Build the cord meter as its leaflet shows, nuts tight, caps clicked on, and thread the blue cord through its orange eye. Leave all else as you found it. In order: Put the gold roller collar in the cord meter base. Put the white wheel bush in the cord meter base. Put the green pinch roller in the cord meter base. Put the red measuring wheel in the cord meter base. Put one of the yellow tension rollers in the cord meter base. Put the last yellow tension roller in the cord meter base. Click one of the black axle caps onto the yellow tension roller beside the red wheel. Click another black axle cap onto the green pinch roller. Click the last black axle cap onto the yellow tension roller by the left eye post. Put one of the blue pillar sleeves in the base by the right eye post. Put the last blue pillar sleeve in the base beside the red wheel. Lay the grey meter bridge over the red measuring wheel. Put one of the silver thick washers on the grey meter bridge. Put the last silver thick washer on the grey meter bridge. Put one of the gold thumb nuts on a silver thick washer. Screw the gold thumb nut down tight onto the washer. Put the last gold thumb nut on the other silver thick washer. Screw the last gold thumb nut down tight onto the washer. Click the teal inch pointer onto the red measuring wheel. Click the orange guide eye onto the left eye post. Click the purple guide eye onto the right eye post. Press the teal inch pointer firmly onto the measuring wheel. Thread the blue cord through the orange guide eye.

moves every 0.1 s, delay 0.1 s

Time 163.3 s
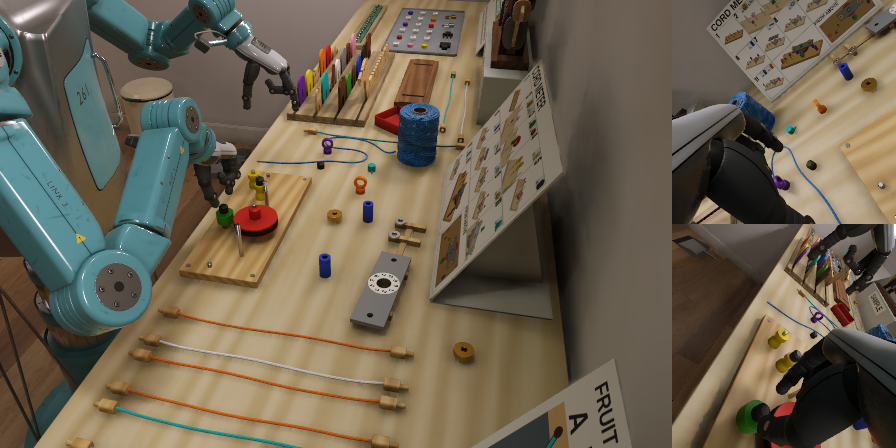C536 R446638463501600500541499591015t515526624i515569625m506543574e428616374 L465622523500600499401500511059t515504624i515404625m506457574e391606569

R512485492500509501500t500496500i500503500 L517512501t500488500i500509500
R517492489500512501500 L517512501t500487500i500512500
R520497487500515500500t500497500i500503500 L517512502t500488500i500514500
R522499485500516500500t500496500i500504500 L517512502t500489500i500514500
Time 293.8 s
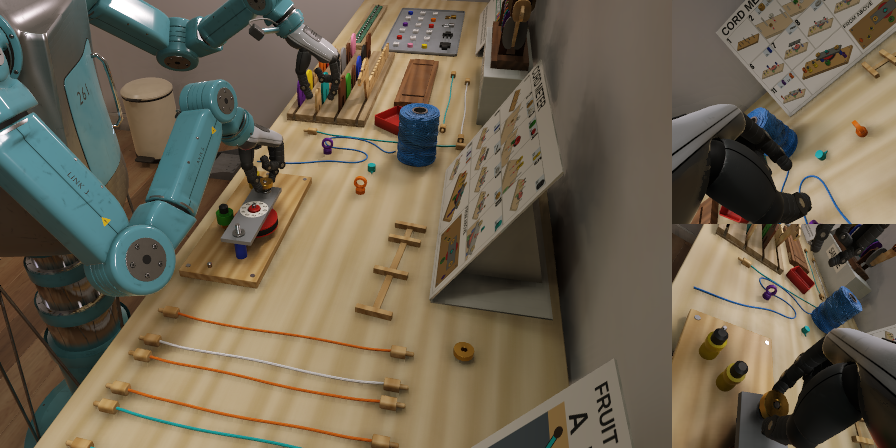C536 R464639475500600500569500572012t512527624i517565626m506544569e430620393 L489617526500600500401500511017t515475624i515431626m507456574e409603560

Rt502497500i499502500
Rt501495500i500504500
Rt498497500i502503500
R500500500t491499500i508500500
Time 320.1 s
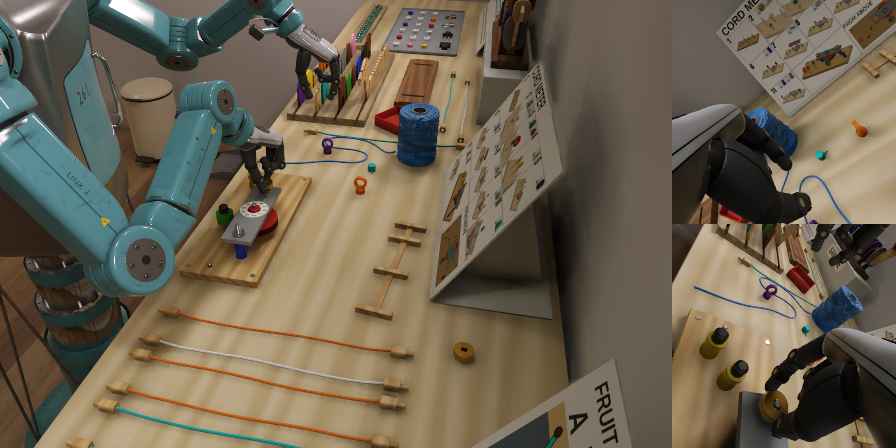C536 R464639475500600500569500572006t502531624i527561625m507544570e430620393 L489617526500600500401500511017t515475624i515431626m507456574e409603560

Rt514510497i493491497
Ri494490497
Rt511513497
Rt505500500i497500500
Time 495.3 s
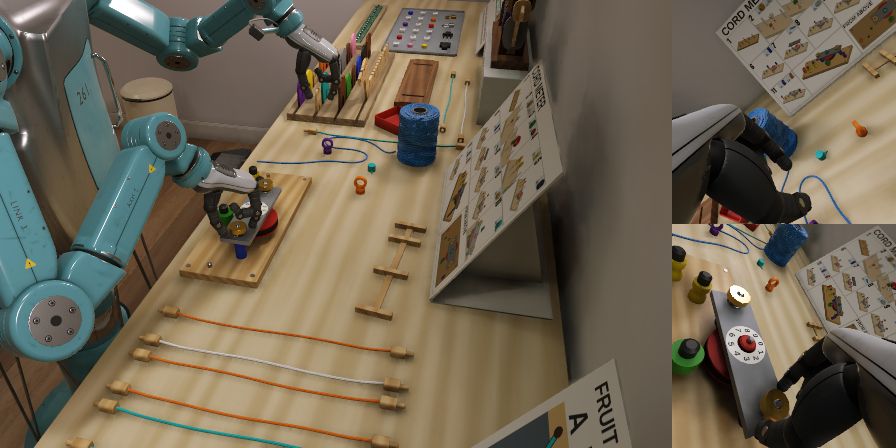C536 R456640441500600500590500544022t515521624i515572626m506544574e412619366 L489617526500600500401500511017t515475624i515431626m507456574e409603560

hold
R500500500
hold
Rt500503500i500496500
Rt500505500i500494500
Rt500505500i500494500
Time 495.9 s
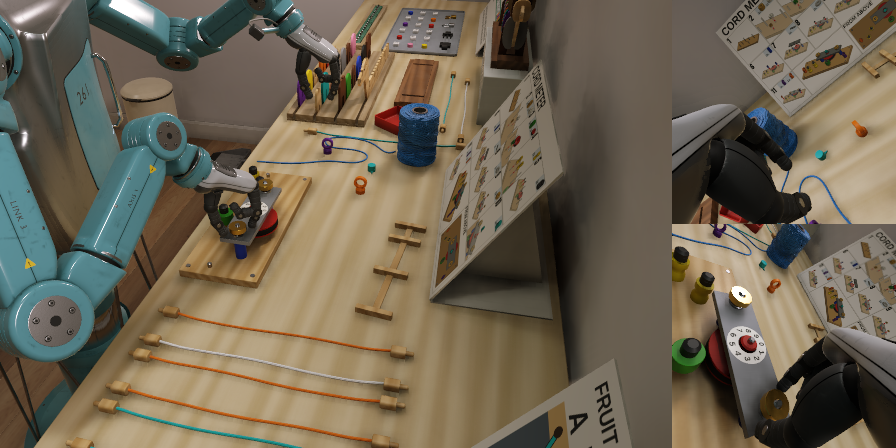C536 R456640441500600500589500545020t515522624i515571626m506544574e413619366 L489617526500600500401500511017t515475624i515431626m507456574e409603560

Rt500505500i500493500
Rt500501500i500497499
Rt501513497i502486496m500500499
Rt502525492i504475490m500500497
Rt503533487i505468486
Rt503529489i505471488m500500497
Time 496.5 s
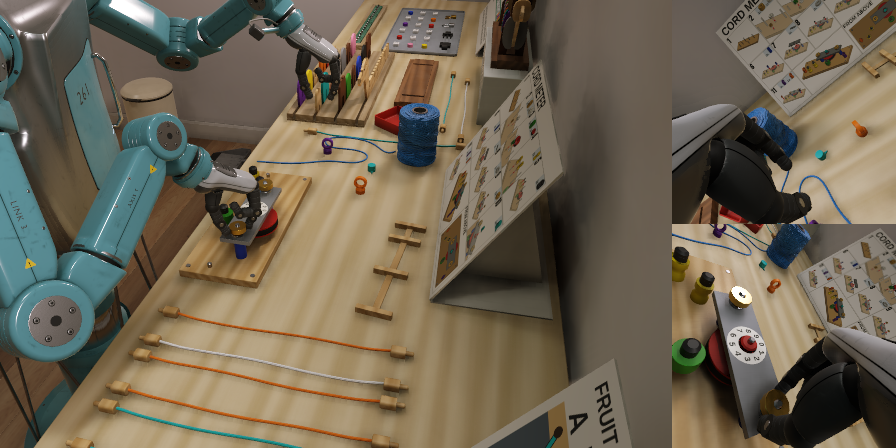C536 R457640441500600500589500545013t515526624i516565625m506544573e413619366 L489617526500600500401500511017t515475624i515431626m507456574e409603560

Rt502522493i503478492m500500497
Rt501516496i503483495m500500497
Rt501519494i504480493m500500497
Rt500518495i502481494m500500497
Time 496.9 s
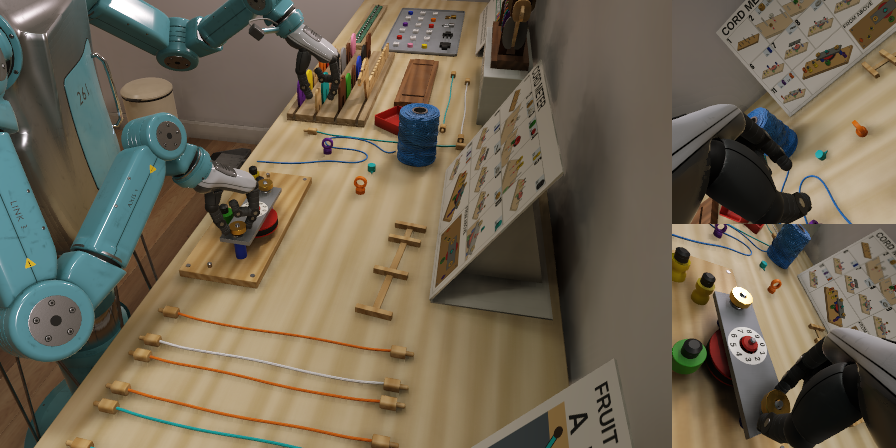C536 R456640441500600500589500545012t516527624i516565625m507544568e413619366 L489617526500600500401500511017t515475624i515431626m507456574e409603560

Rt500519494i502479493m500500497
Rt501523492i503476491m500500497
Rt501528490i505472489m500500497
R501500499500503500500t502530488i506469486m500501498
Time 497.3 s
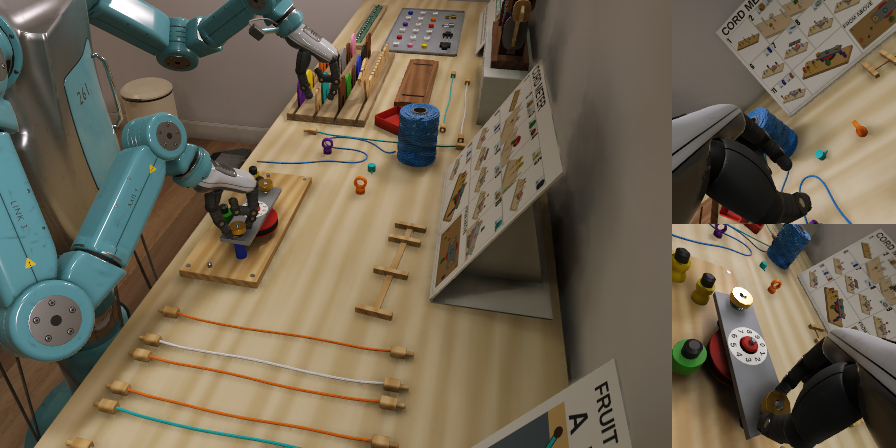C536 R456640441500600500589500545012t516527624i515565625m507544565e413619366 L489617526500600499401500511017t515475624i515431626m507456574e409603560

R501500499500505500500t502532487i506468485
R501500498499506500500i506468486
R501500498499506500500
R500500498500506500500
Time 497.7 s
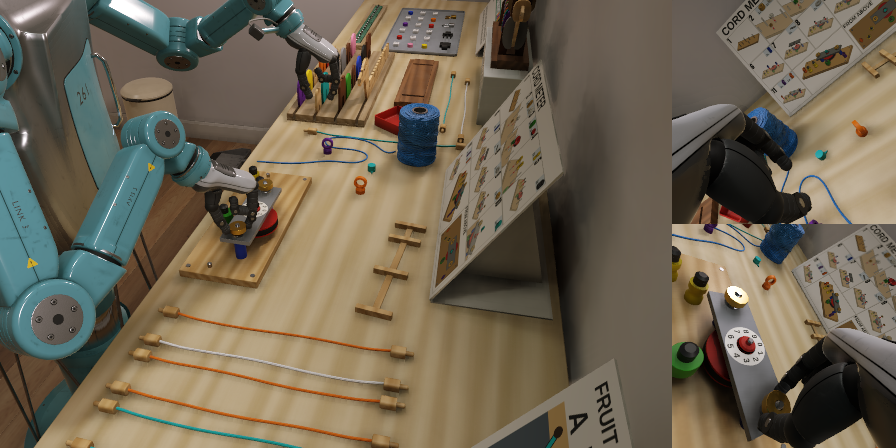C536 R456640442500600500591500540012t516528624i516564625m507545563e412620368 L489617526500600500401500511017t515475624i515431626m507456574e409603560

R501500498500506500500
R501500498500506500500
R501500498499506500500
R501500498499506500500
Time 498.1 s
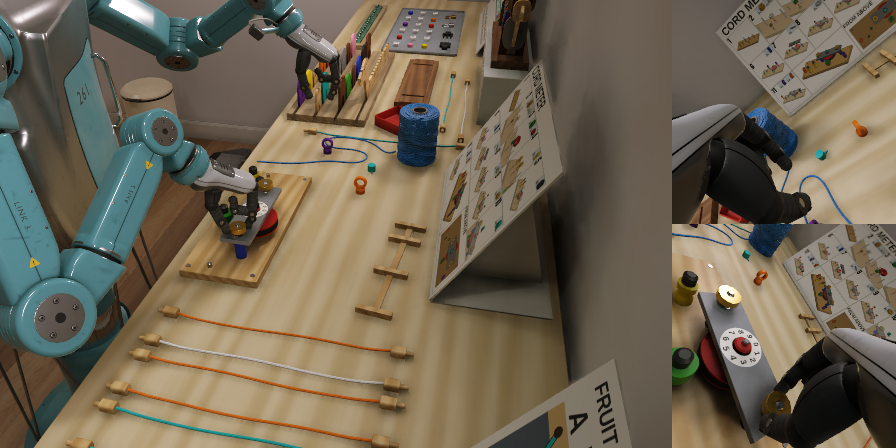C536 R456640442500600501594500533012t514528624i516564625m507545563e411621370 L489617526500600499401500511017t515475624i515431626m507456574e409603560

R501500498500506500500
R501500497500506500500
R501500497499506500500
R501500497499506500500t506532487i504469486
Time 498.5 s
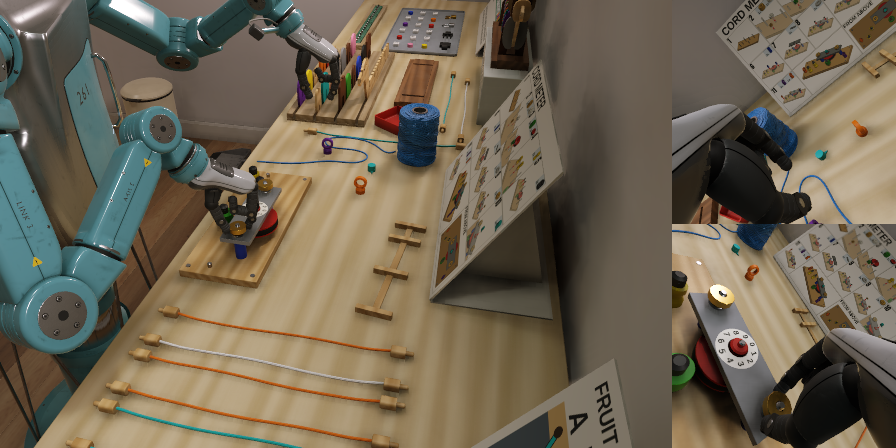C536 R456640442500600501597500525012t513528624i517564625m507545563e410623372 L489617526500600499401500511017t515475624i515431626m507456574e409603560

R501500497499506500500
R501500497500507500500t508532487
R501500497500507500500
R501500497499506500500
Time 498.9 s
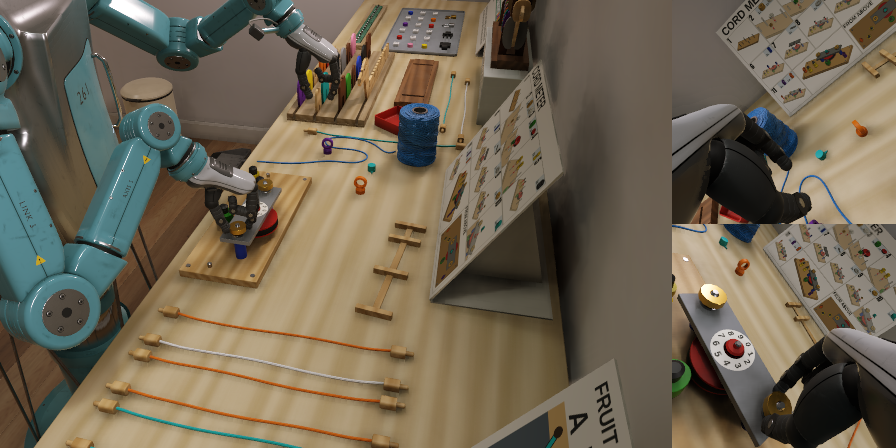C536 R456640442500600501599500517011t512528624i518564625m507545563e410624375 L489617526500600499401500511017t515475624i515431626m507456574e409603560

R500500497499506500500
R500500497499507500500
R500500497500507500500t509532487
R500500499500506500500t508529489i503472488
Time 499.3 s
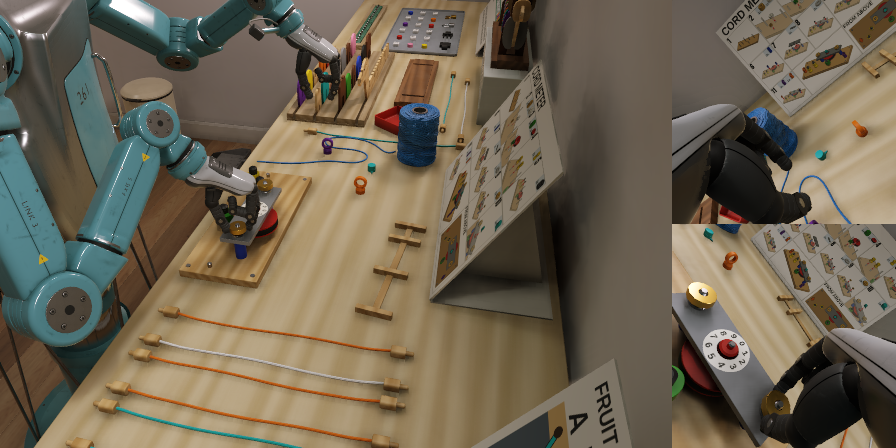C536 R456640441500600500600500509011t513528624i517564625m507545563e409625378 L489617526500600500401500511017t515475624i515431626m507456574e409603560

R500500499500506500500t508530488i503471487
R500500499500506500500t509532487i504470486
R500500500500506500500
R500500500499506500500
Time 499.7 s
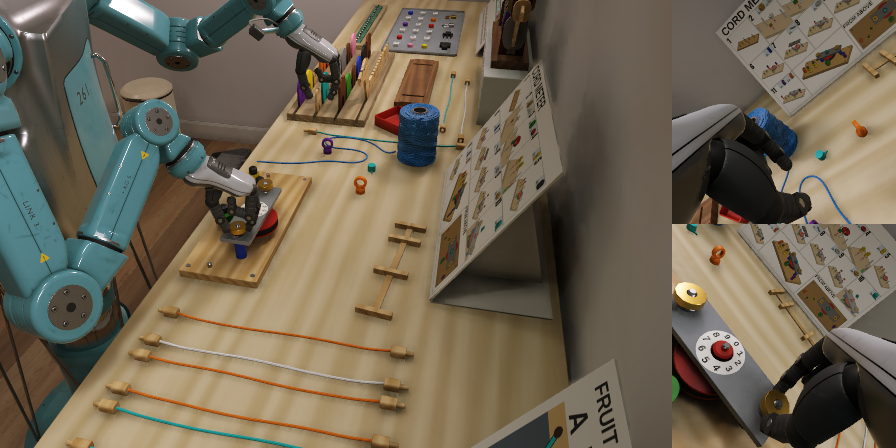C536 R457640441500600501600500501011t514528624i517564625m507545563e408626380 L489617526500600500401500511017t515475624i515431626m507456574e409603560

R500500500499506500500
R500500500500506500500
R500500500500506500500
Re503501503
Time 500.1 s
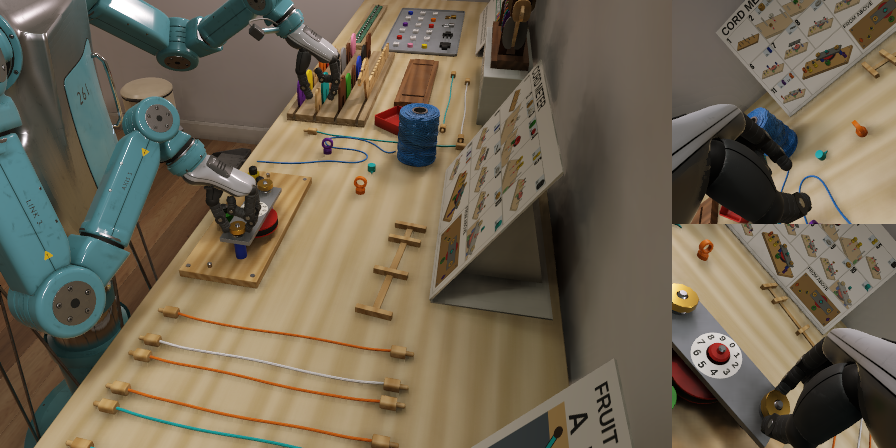C536 R457640441500600500600500494011t512528624i516564625m507545563e408627383 L489617526500600500401500511017t515475624i515431626m507456574e409603560

R500500500500503500500t512532487i505471487
hold
R499500500500503500500
R500500500500503500500
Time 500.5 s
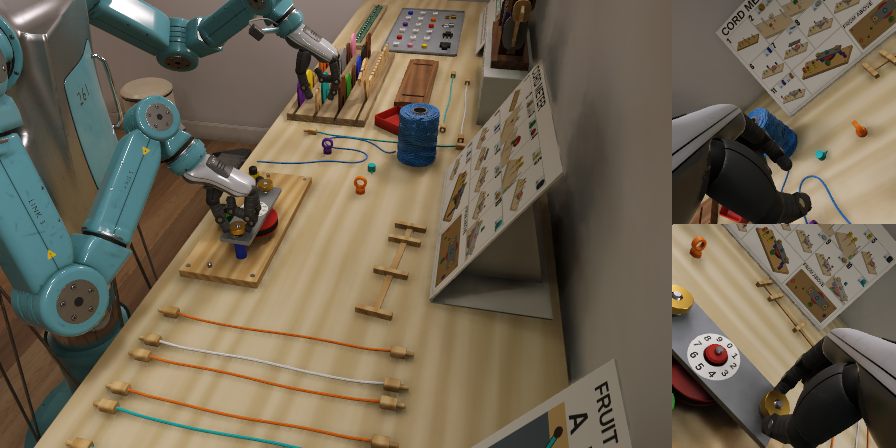C536 R457640441500600500599500490011t512528624i517564625m507545563e408627384 L489617526500600500401500511017t515475624i515431626m507456574e410603560

R500500500500503501500
R500500500500504500500t513532486
R500500500500505500500e493503509
R500500500500505500500e492503509
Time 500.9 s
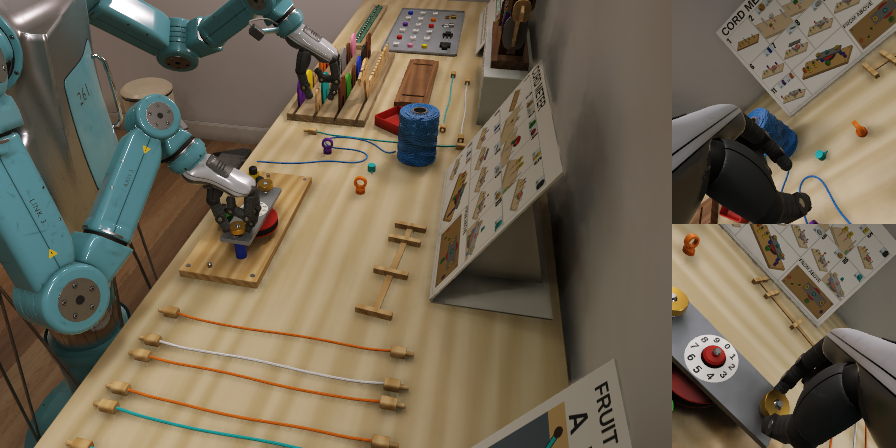C536 R457640441500600500599500485011t512528624i517564625m507545563e408627385 L489617526500600500401500511017t515475624i515431626m507456574e410603560

Re495502507
R500500500500503500500
Rt514532487
R500500500500503500500
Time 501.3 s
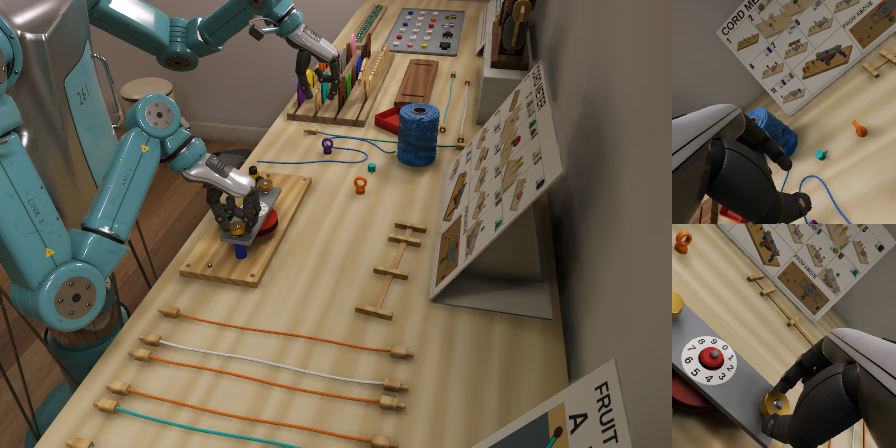C536 R457640441500600500598500482011t512528624i517564625m507545563e406628388 L489617526500600500401500511017t515475624i515431626m507456574e409603560

R500500500500503500500e496501506
R500500500500503500500t515533486
R500500500500503500500
R500500500500503500500
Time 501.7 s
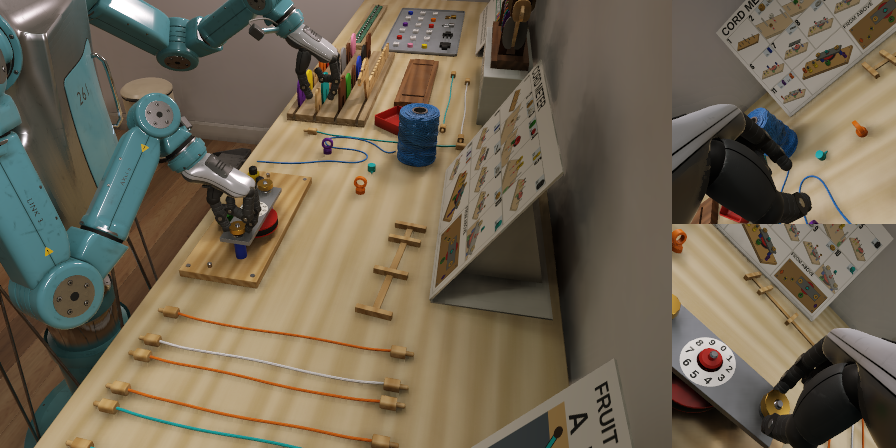C536 R457640441500600500598500479011t512528624i517564625m507545563e404628389 L489617526500600500401500511017t515475624i515431626m507456574e409603560

R500500500500503501500
hold
R499500500500503500500
Rt516533486
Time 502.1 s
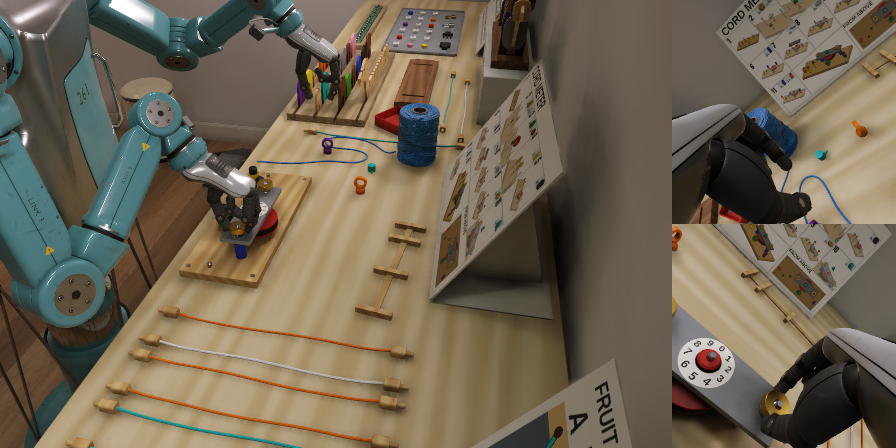C536 R457640441500600500597500477011t513528624i517564625m507545563e404629390 L489617526500600500401500511017t515475624i515431626m507456574e409603560

hold
hold
R500500500500499500500t508518495i501484495
R500500500500497500500t499500500i500499500
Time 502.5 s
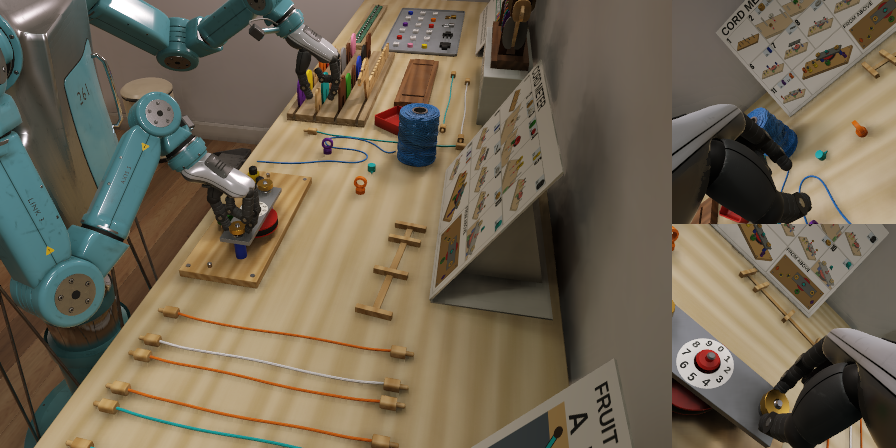C536 R456640441500600500597500476011t515528624i517564625m507545563e404629391 L489617526500600500401500511017t515475624i515431626m507456574e409603560

R500500500500494500500t499499500i500501500e495501499
R499500500500491500500t499499500i500501500e491502499
R499500500500488500500t500499500i500502500e494500492
R500500500500485500500t500498500i500502500e499497485
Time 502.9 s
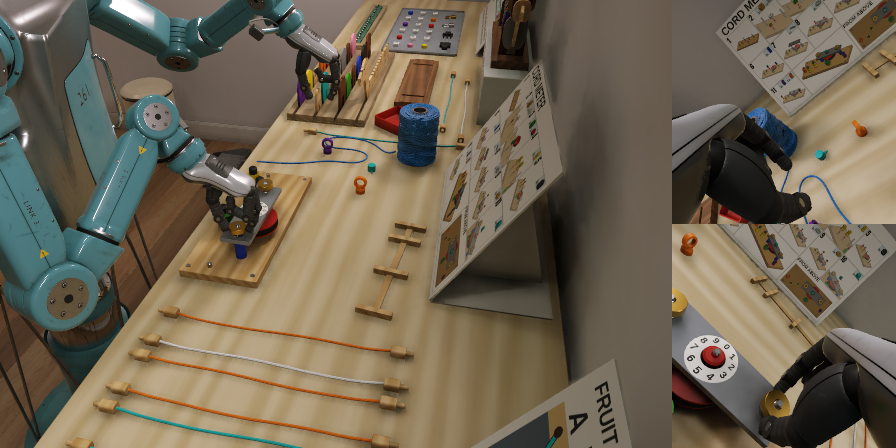C536 R456640441500600500599500487015t514526624i517567626m507545563e402629389 L489617526500600500401500511017t515475624i515431626m507456574e410603560

R500500500500483500500t501494500i500507500m500499504
R500500500500482500500t501495500i499506500m500498507
R500500500500482500500t501497500i498503500m500498507
R500500499500483500500m500500506
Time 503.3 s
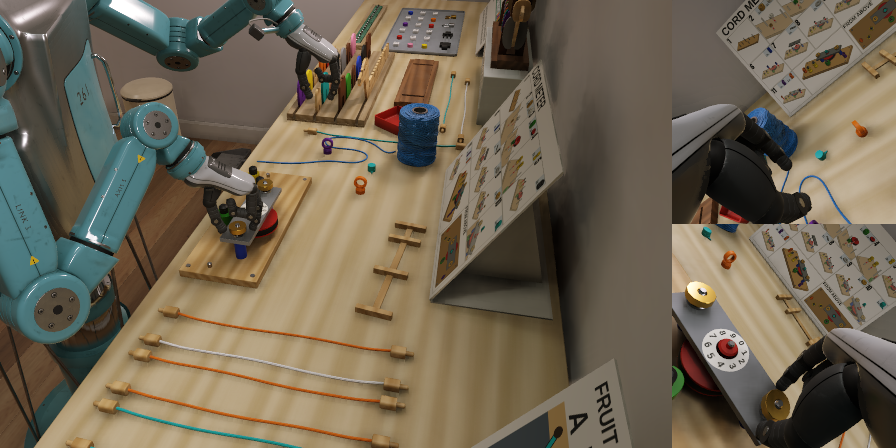C536 R456640441500600500599500512022t514521624i516573626m507543568e403627382 L489617526500600500401500511017t515475624i515431626m507456574e410603560

R500500499500483500500m500501504
R500500500500484500500
R501500500500490500500m500500502
hold
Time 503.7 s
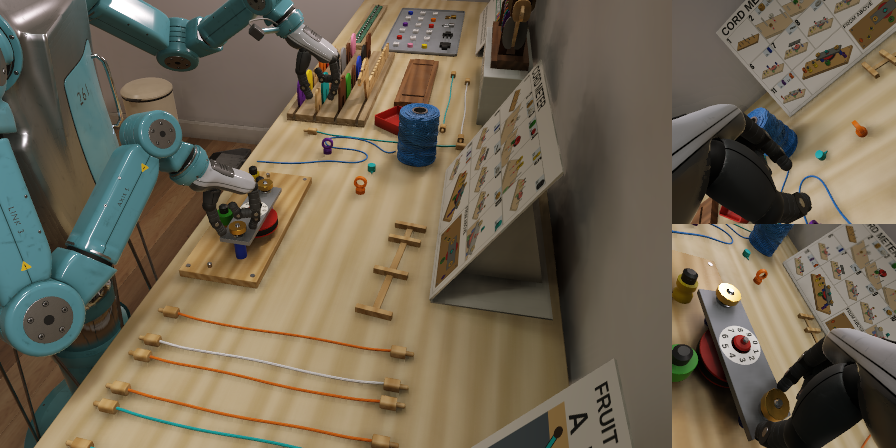C536 R456640441500600500594500535023t515520624i515573626m507543573e405625374 L489617526500600500401500511017t515475624i515431626m507456574e410603560

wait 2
Rt501505500i500493499
hold
Ri500494500
Rt500504500i500499500
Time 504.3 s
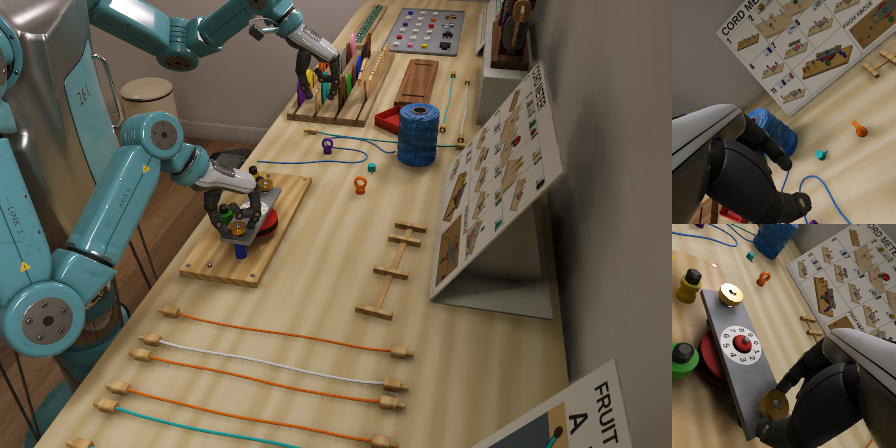C536 R457640441500600500593500536017t515524624i515568625m507543574e406624373 L489617526500600500401500511017t515475624i515431626m507456574e410603560

Rt500506499i501494499
Rt502518495i503482494m500500497
Rt503530489i505470488
Rt503532487i505469486m500500497
Rt504533487i506468486m500500497
Rm500500497
Rm500500497
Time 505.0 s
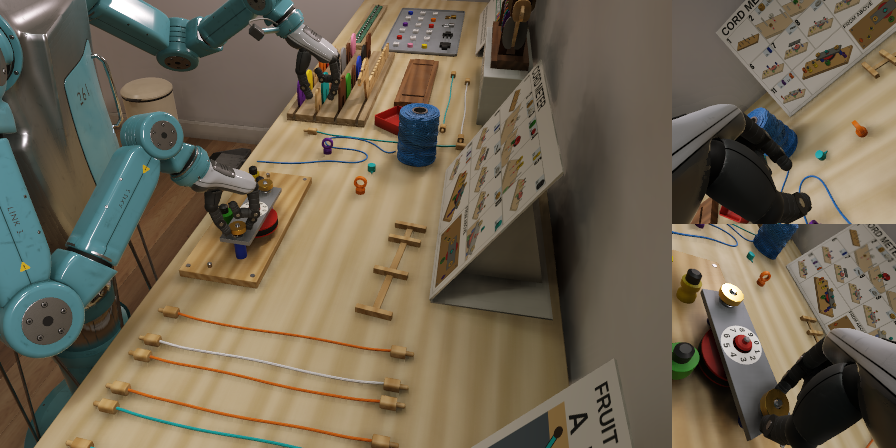C536 R456640441500600500593500537012t513527624i516565625m507543570e405624373 L489617526500600500401500511017t515475624i515431626m507456574e410603560

Ri506468486m500500497
hold
Rt505526491i505474490m500500497
Rt504519495i503481494m500500497
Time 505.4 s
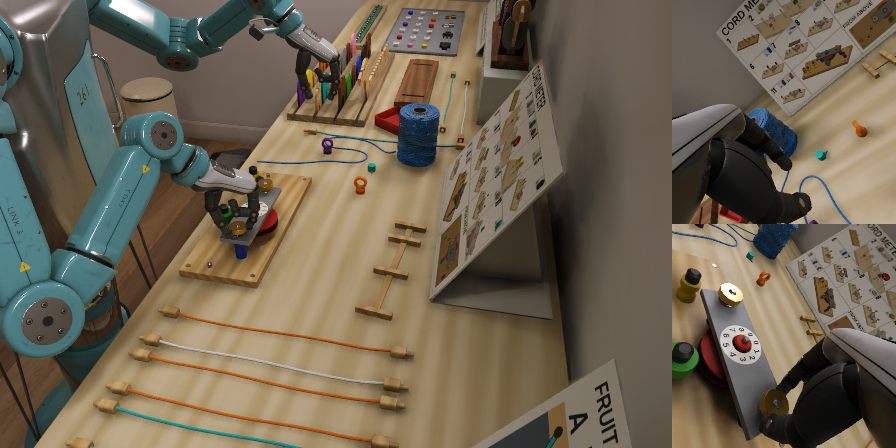C536 R457640441500600500593500536012t514527624i515565625m507543567e406624373 L489617526500600500401500511017t515475624i515431626m507456574e410603560

Rt504516496i500484495m500500497
Rt504522493i499479492m500501498
R500500500500502500500t505524492i502477491
R500500499500505500500t505528490i503475490m500502499
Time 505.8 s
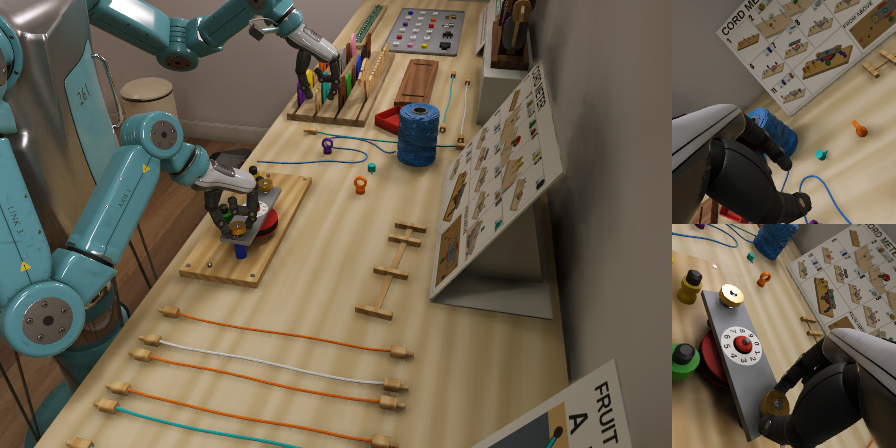C536 R456640441500600500593500537013t514526624i516565625m507544563e406624373 L489617526500600500401500511017t515475624i515431626m507456574e410603560

R500500499500506500500t506531488i504472488
R500500499500506500500t506533487i505469486
R501500497500506500500
R501500497500506500500
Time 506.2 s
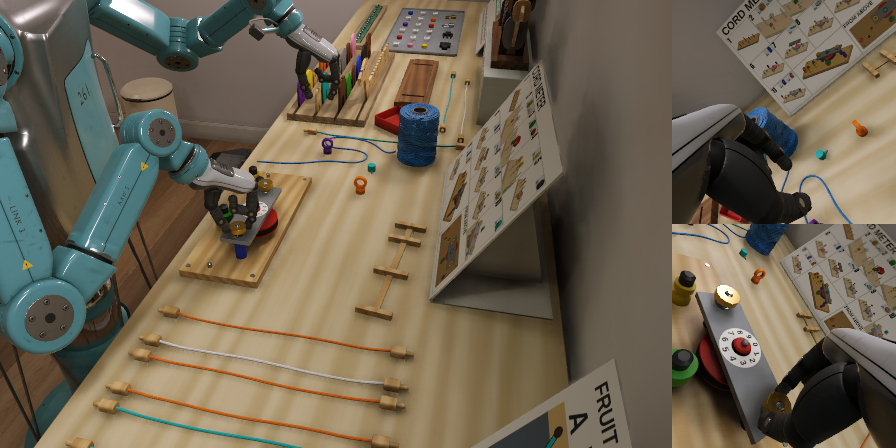C536 R456640442500600500595500530011t516529624i515564625m507545562e405625376 L489617526500600499401500511017t515475624i515431626m507456574e410603560

R501500498499506500500
R501500497499506500500
R501500497500506500500
R500500497500506500500
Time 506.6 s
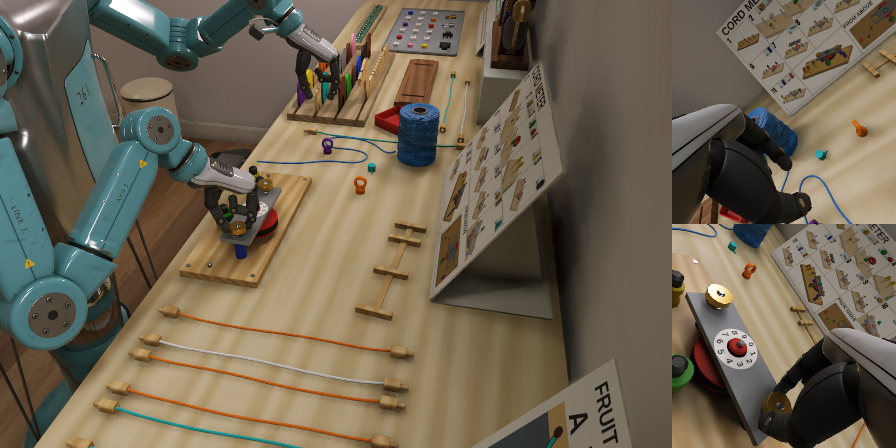C536 R456640442500600500597500523011t516528624i516564625m507546562e404626378 L489617526500600499401500511017t515475624i515431626m507456574e410603560

R500500497499507500500
R501500497499507500500
R501500497499506500500
R500500496499506500500
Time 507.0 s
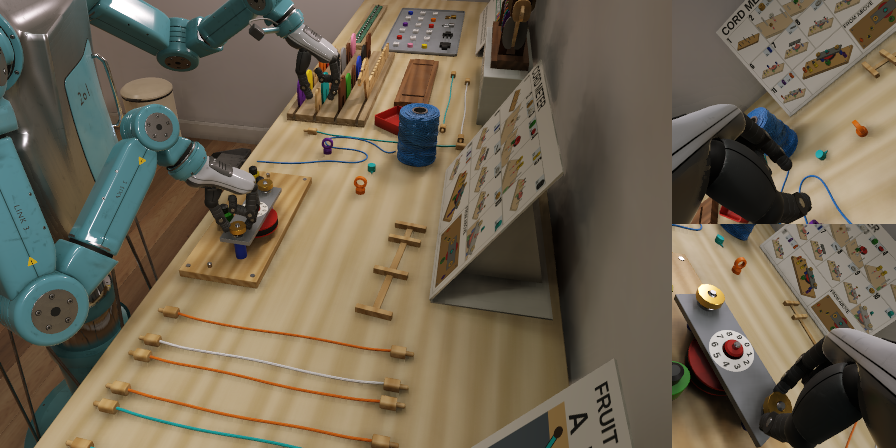C536 R456640442500600501599500515011t515528624i517564625m507546562e403627381 L489617526500600499401500511017t515475624i515431626m507456574e410603560

R500500496499507500500
R500500496500507500500
R501500496500507500500
R501500496499507500500t508531487e502500503
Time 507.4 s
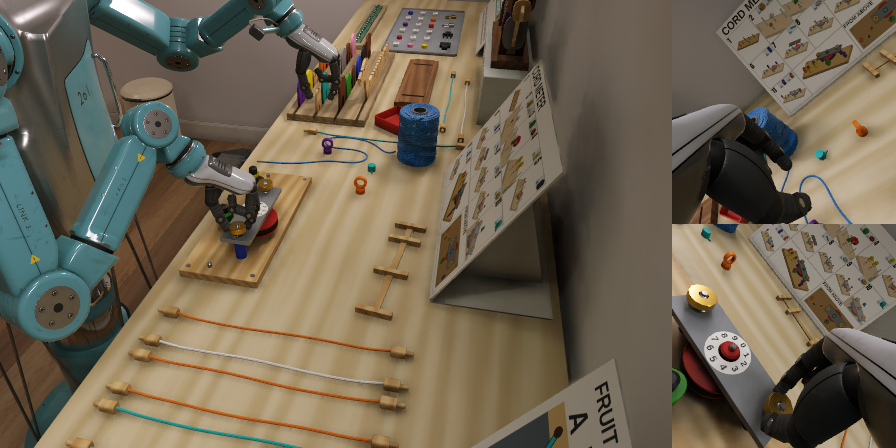C536 R456640442500600501600500507010t513529624i517563625m507546562e402628384 L489617526500600499401500511017t515475624i515431626m507456574e410603560

R500500496499507500500e502500503
R500500495499506500500e500501504
R500500495499505500500t510531487
R500500495499504500500
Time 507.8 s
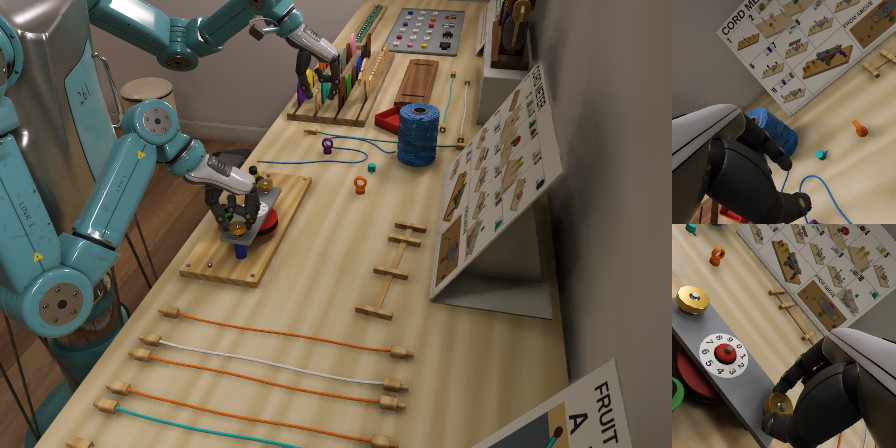C536 R456640442500600501600500500010t513529623i517563625m507546562e402628386 L489617526500600499401500511017t515475624i515431626m507456574e409603560

R501500495499504500500
hold
R500500495499503500500
R500500495500504500500
